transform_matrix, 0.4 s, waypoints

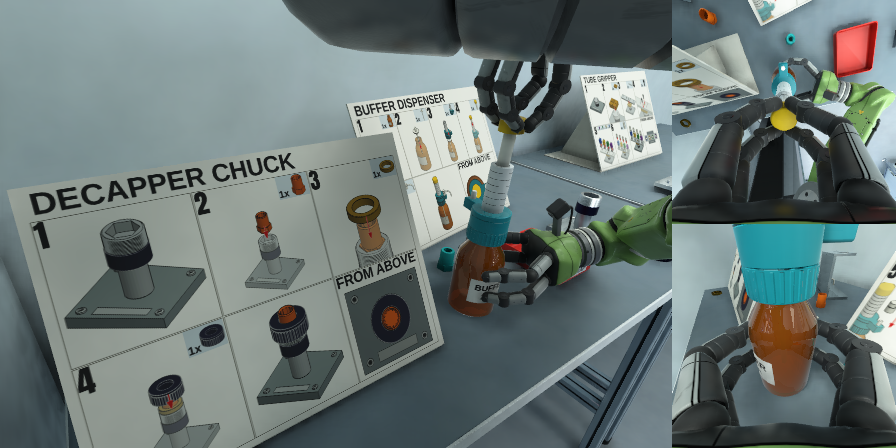R 312 -187 64, 45 87 -20, 89 -46 0, 61, tips 19 -39 147, 18 38 146, -18 38 146, -18 -39 146. L 312 -185 297, 0 0 -100, -31 -95 0, 1, tips 19 8 145, 18 -10 146, -18 -9 146, -18 9 146. Base. Camera 36 292 402, 71 -53 -46, -58 -81 3
right matrix: 0.097 0.886 0.453 0.312 0.177 -0.464 0.868 -0.187 0.979 -0.004 -0.202 0.064; gripper: 0.061; thumb: 0.019 -0.039 0.147; index: 0.018 0.038 0.146; middle: -0.018 0.038 0.146; ring: -0.018 -0.039 0.146
left matrix: 0.951 -0.310 -0.001 0.312 -0.310 -0.951 -0.001 -0.185 -0.001 0.001 -1.000 0.297; gripper: 0.001; thumb: 0.019 0.008 0.145; index: 0.018 -0.010 0.146; middle: -0.018 -0.009 0.146; ring: -0.018 0.009 0.146
base: 0.000 0.000 0.000

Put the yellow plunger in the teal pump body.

right matrix: 0.098 0.886 0.453 0.312 0.177 -0.463 0.868 -0.186 0.979 -0.005 -0.202 0.064; gripper: 0.046; thumb: 0.019 -0.014 0.141; index: 0.017 0.000 0.134; middle: -0.019 0.000 0.135; ring: -0.019 -0.001 0.134
left matrix: 0.951 -0.309 -0.001 0.312 -0.309 -0.951 -0.001 -0.184 -0.001 0.002 -1.000 0.286; gripper: 0.000; thumb: 0.018 -0.003 0.140; index: 0.018 0.008 0.137; middle: -0.018 0.009 0.137; ring: -0.018 -0.011 0.137
